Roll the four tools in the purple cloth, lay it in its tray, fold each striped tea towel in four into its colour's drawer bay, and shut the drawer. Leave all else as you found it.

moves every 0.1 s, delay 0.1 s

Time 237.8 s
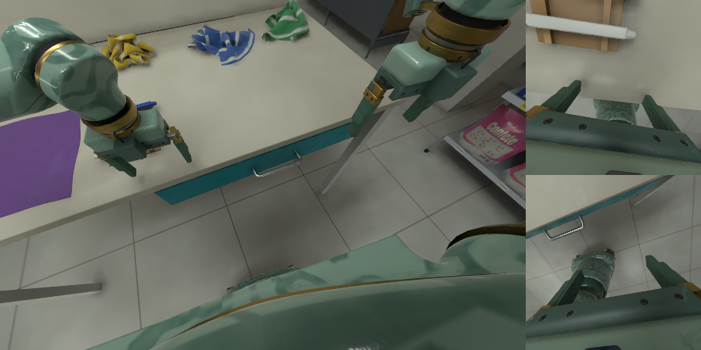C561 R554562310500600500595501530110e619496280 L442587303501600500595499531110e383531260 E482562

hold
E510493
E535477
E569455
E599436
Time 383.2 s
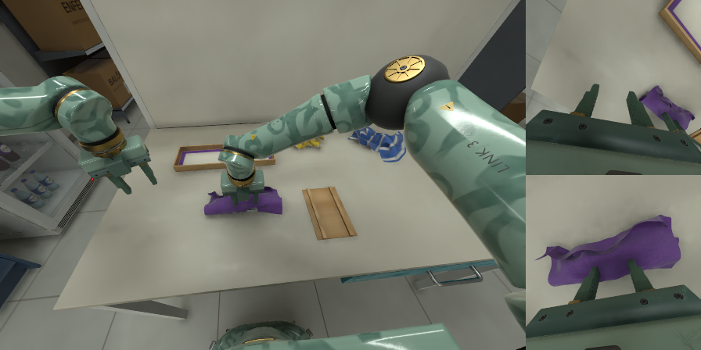C548 R486620327499600507600501509050e547528311 L420593322500600500586500551050e377520267 E494549

hold
hold
hold
hold
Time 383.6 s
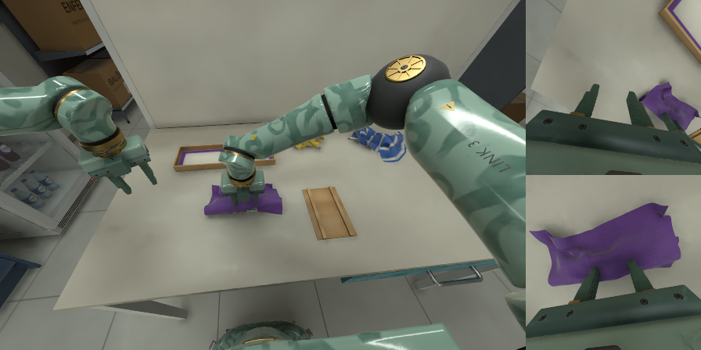C548 R486620327499600507600501509050e547528311 L420593322500600500586500551050e377520267 E494549

hold
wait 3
R500498500500500499497 L503501501500501500500
R500495500 L505502502500502500503
R500492500499500500500 L507503503500502500500
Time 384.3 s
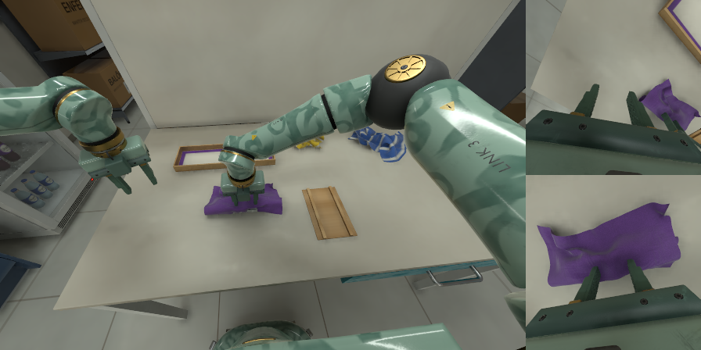C548 R486620327499600507600500509047e547527311 L421593322500600500586500551050e377520267 E494549

R500490500 L509504504500503500497
R501491501499500500500 L511506506500504500500
R502493501 L513507506500504500500
R503495501499500500500 L514507506500504500500
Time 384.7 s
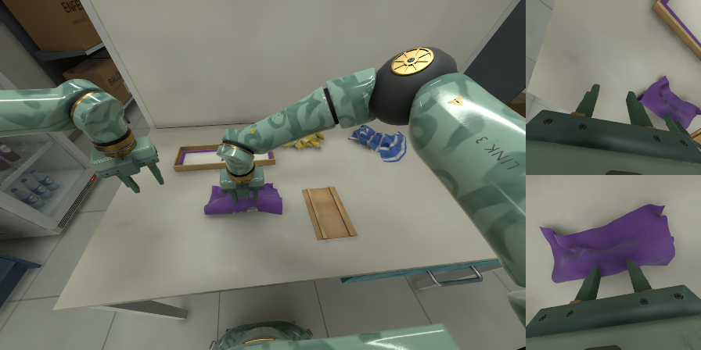C548 R486616327499600506600500510047e548525311 L425596324500600499589500546048e381521272 E494549

R503497502499500500503 L515507507501505500500
R504498504 L516508508501505500500
R506498505499500500495 L517508508500505500497
R507498507 L517508508500506499500
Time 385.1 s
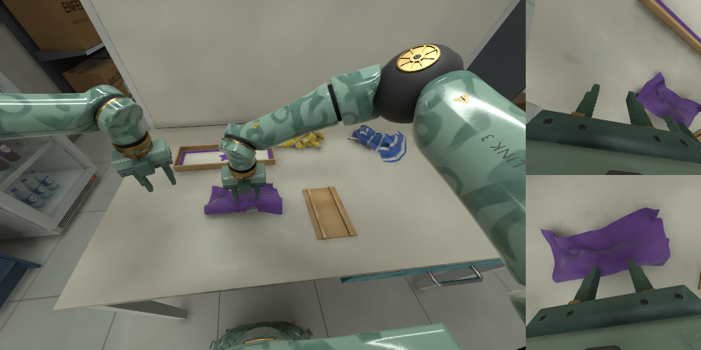C548 R488615329499600504600500509050e550525311 L431599328500600500592500540048e386522278 E494549

R508498509499500500500 L518509509501506499500
R509498510 L518509509501506500500
R511498511499500499500 L517509509500506500500
R511498512 L517509509500506500500
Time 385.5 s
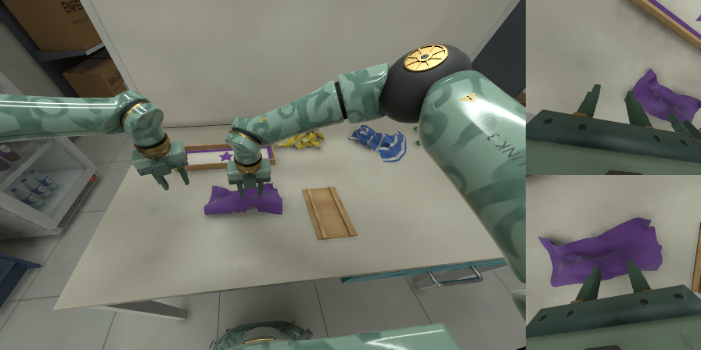C548 R491615332499600503600500510045e552525311 L438602331500600500595500533045e390524282 E494549

R511498512499500500497 L518509509500506500497
R511499512 L518509509501506500500
R512499512 L517509509501505500500
R511499512 L515508509500505499500
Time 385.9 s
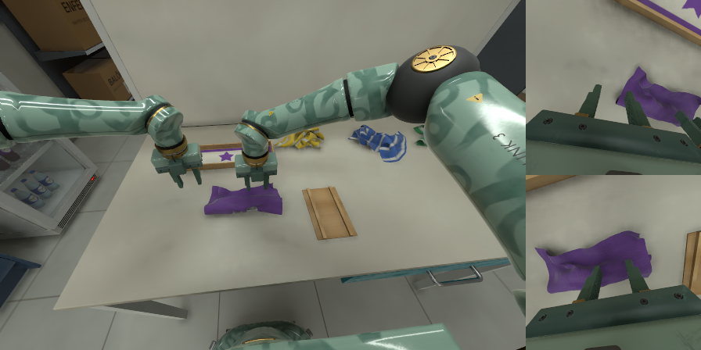C548 R496614337500600502600500510042e555525312 L445607335500600499597500524042e397527288 E494549

R510499512499500500500 L514507508500505499500
R510499511 L514507507501505500500
R511498510499500500503 L513507506501504500503
R510498509 L512506505500504500500
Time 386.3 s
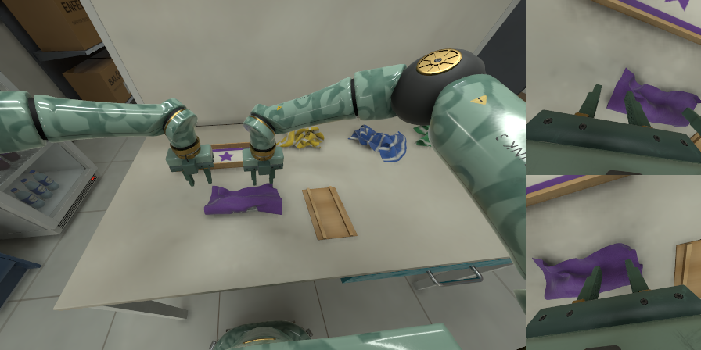C548 R501614343500600500600500510042e558526312 L452611339500600500599500516045e404530292 E494549

R508499508500500500495 L510504505500503500495
R506500507 L509504504500503500500
R506499505 L508503503
R504499503 L506502502501502500500
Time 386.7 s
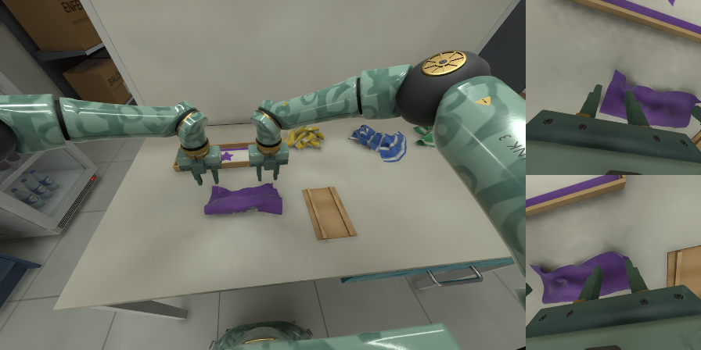C548 R504614346500600500600500510041e559527312 L456613341500600499599500512040e408531294 E494549

R503499502 L503500501
L501500500
hold
hold
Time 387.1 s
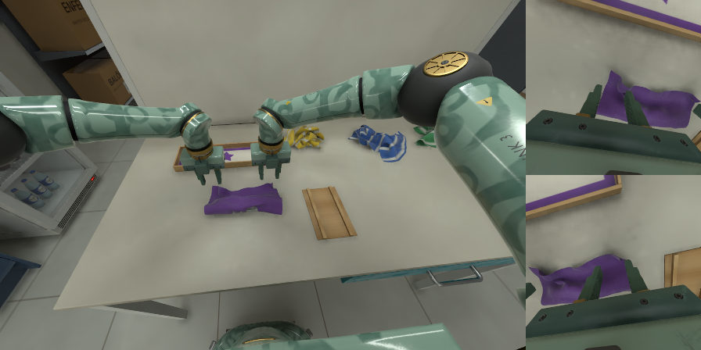C548 R505614347500600500600500510041e560527312 L458613342500600500599500510040e409532295 E494549

hold
R500503500500500500503 L501503500500500500503
R500508500 L502507501
R500512500500500500495 L502511501500500500495
R499514499500500500494 L502514502500500500494
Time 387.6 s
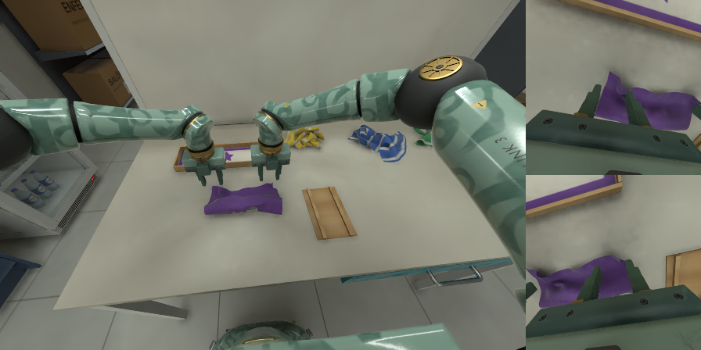C548 R505617348500600500600500510039e559529312 L458616342500600500599500510038e410534295 E494549

R499516498 L502516503
R499517499 L503517503
R499516499 L503516502
R499514499 L503514501500500499500
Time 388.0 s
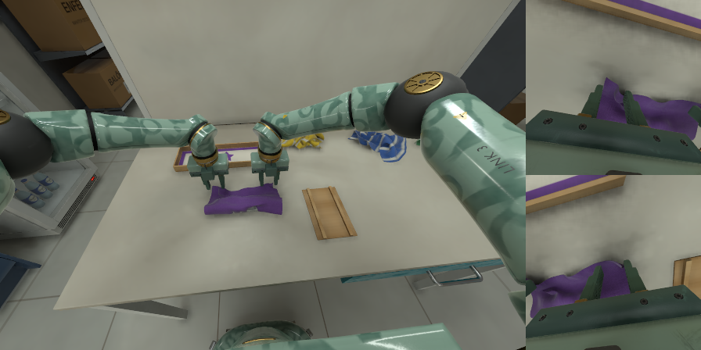C548 R505624347500600500600500510038e558534313 L459623344500600500599500510037e413539297 E494549

R499511499 L502510501500500499503
R499507499500500500503 L501507501500500500503
R500503499500500500497 L501504501500500500495
hold
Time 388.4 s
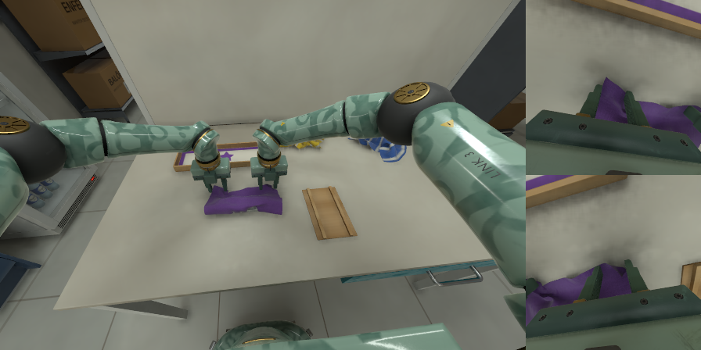C548 R504627347500600500600500510041e557536313 L460627344501600499599499510035e414541297 E494549

L500499499
hold
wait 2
R500500500 L500500500
R500501500500500500505 L500501500
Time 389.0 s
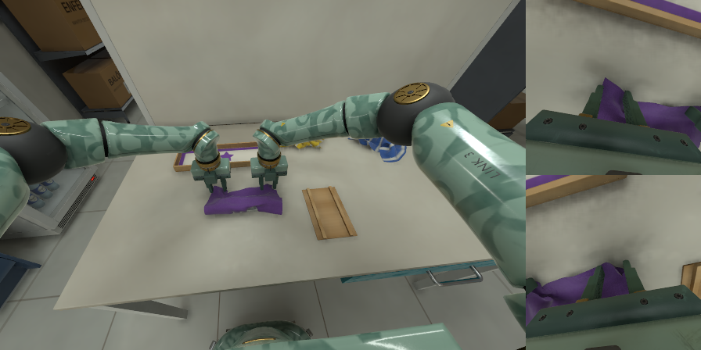C548 R504627347500600500600500510035e557536313 L460627344501600499599499510035e414541297 E494549

R500502499 L500502499
R500502499500500500496 L500503499
hold
R500503500
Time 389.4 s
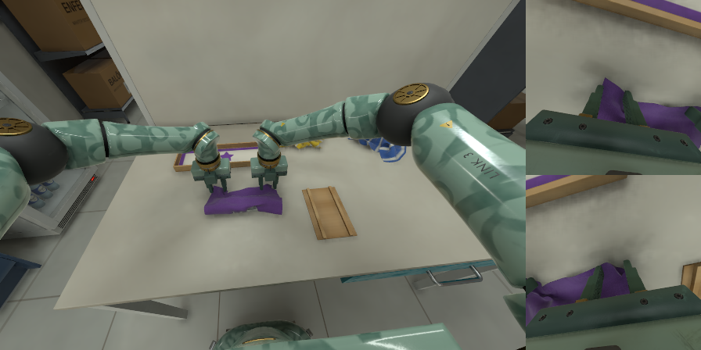C548 R504628347500600500600500510036e557537313 L460627345501600500599499510035e414542297 E494549

hold
hold
R500503500500500500496 L500503500500500500495
R500502500
hold
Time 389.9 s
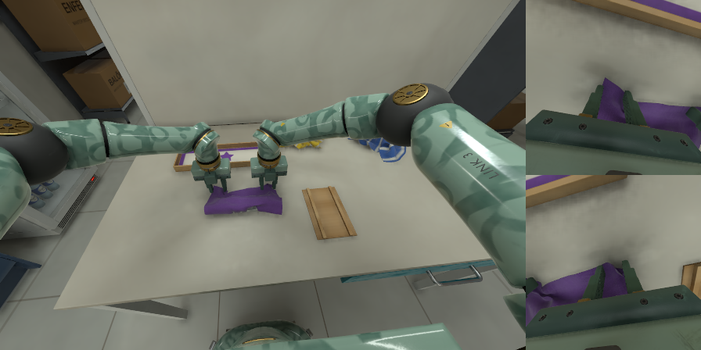C548 R504628347500600500600500510032e557537313 L460627345501600500599499510031e414542297 E494549

hold
R500503500500500500496 L501503499500500500497
L501503499500500500497
hold
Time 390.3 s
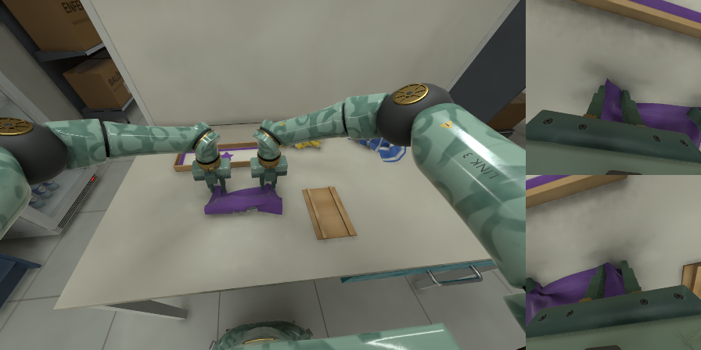C548 R504628347500600500600500510028e557537313 L460627345501600500599499510028e414542297 E494549

R500502500
R500502500500500500495 L500502499499500500495
hold
R500503499 L500503500
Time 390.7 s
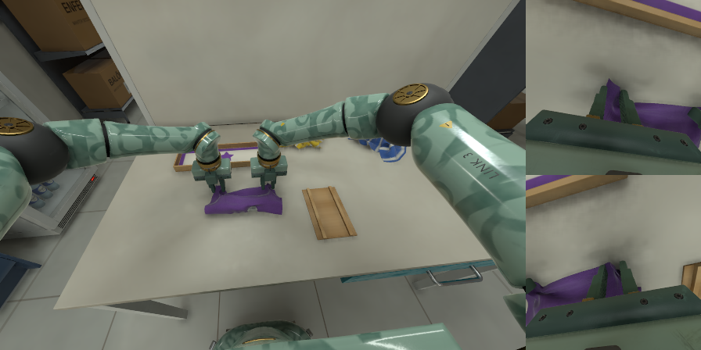C548 R504627347500600500600500510023e557537313 L460627344500600500599500510023e415542297 E494549

hold
R500502500500500499496 L500503500500500500496
hold
R500503500500500500500
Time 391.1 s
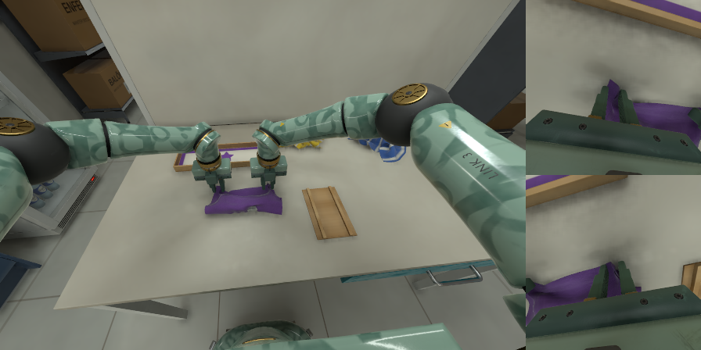C548 R504628347500600500600500510019e556537313 L460627345500600500599500510019e415542298 E494549

hold
R500503500500500500496 L500502500500500500496
hold
L500503499
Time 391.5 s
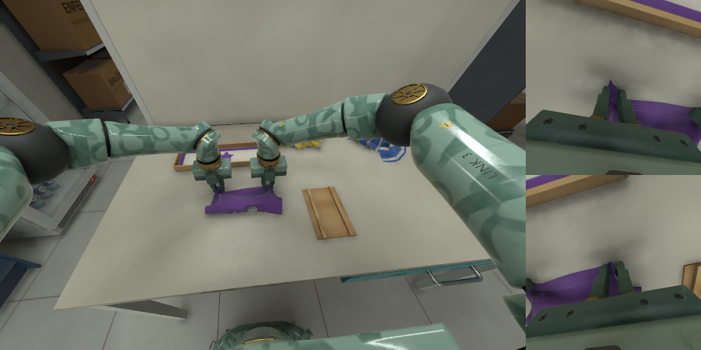C548 R504628347500600500600500510015e556537313 L460627345501600500599500510015e415542298 E494549

R500502500
R500502500500500500496 L500503500500500500495
R500503500
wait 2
R500503500500500500497 L499503499500500500497
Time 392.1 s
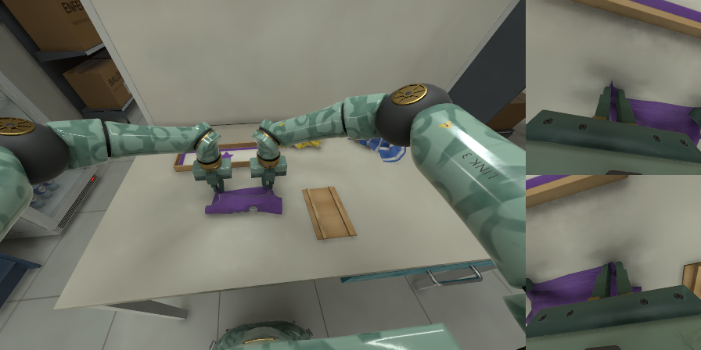C548 R504628347500600500600500510011e556537313 L461627345501600500600499510011e415542298 E494549

hold
hold
R500502500
R500502500500500500497 L500503500499500500497
R500503500
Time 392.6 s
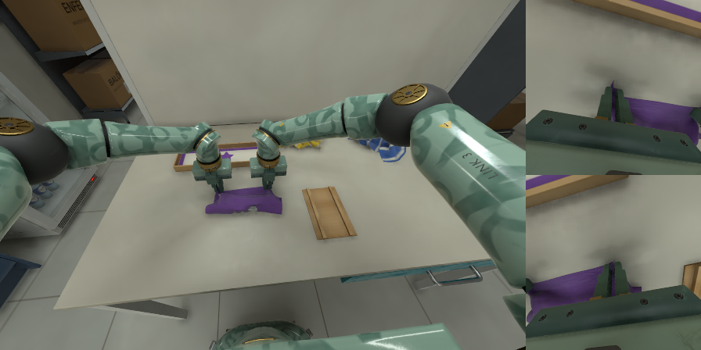C548 R504628347500600500600500510007e556537313 L461627345501600500600499510007e415542297 E494549

R500503500500500499505 L499503499500500500505
R500500500500500500500 L500500500
hold
hold
